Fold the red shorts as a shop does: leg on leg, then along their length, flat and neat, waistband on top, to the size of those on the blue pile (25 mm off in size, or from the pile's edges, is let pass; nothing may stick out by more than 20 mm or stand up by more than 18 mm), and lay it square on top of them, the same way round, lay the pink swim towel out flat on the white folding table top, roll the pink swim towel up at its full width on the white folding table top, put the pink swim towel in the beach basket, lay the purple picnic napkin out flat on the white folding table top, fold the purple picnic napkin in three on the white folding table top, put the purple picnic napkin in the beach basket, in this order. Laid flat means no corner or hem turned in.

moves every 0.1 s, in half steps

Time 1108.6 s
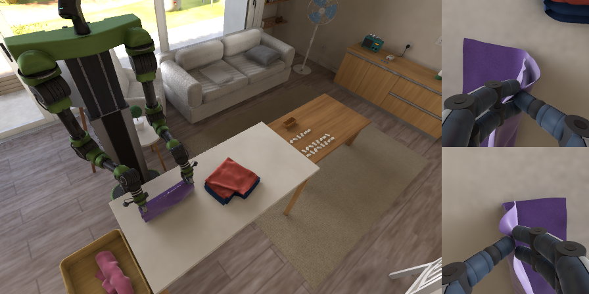C548 R411806406500600500442500581000t500490645i512505647m488505647e328752467 L468807453500600500570500429000t500507643i512496646m488501645e410752538

hold
hold
hold
hold
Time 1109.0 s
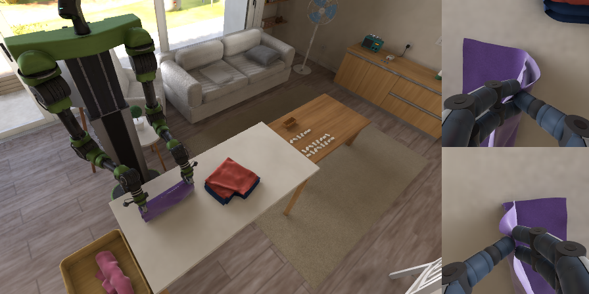C548 R411806406500600500442500581000t500490645i512505647m488505647e328752467 L468807453500600500570500429000t500507643i512496646m488501645e410752538

hold
hold
R496506501497500500500 L496506501498500497500
R494512505495500497500 L492510506496500495500
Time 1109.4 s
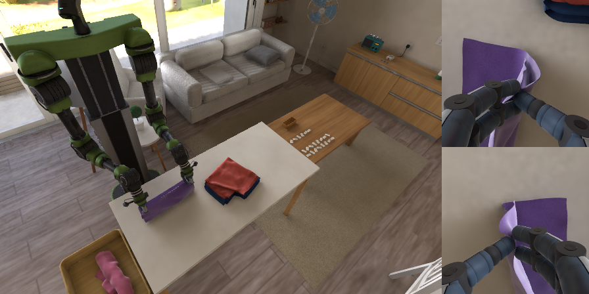C548 R411806406500600500442500581000t500490645i512505647m488505647e328752467 L468807453501600500570500429000t500507643i512496646m488501645e409752538

R489516509493500495500 L490516510495500494500
R489516511493500495500 L489516511492500493500
R487516513492500493500 L486516514492500493500
R486516514492500493500 L486516514492500493500
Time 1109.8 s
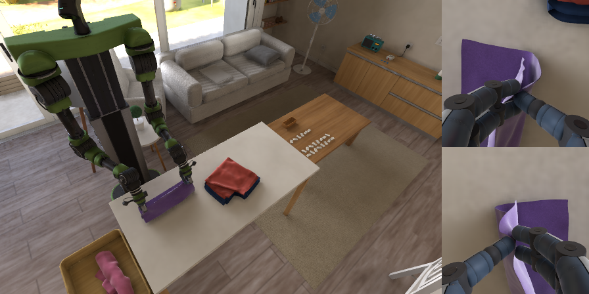C548 R409809408503600496442505581000t500490645i512505647m488505647e325752469 L466810455504600496570494429000t500507643i512496646m488501645e407752542

R484516515492500493500 L485516517494500492500
R485516517492500493500 L485516517492500493500
R484516518492500493500 L482516516492500493500
R485516517492500493500 L484516515491500492500
